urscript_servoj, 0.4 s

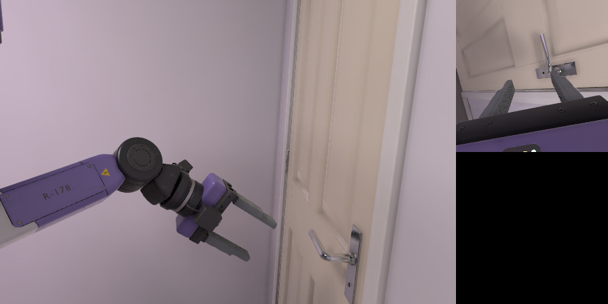R joints 143 73 -81 103 44 -55 -44, 325 -713 1053, 24 -80 -55, 1 -57 82, 70. Torso joints 418. Camera -236 -656 1319, 98 0 -19, 1 -100 4
servoj([2.4882, 1.2770, -1.4062, 1.7997, 0.7674, -0.9535, -0.7618])
rq_move(93)
set_torso([0.418])

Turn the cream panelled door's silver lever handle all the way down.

servoj([2.4726, 1.0877, -1.3960, 1.6550, 0.4813, -0.5927, -0.8063])
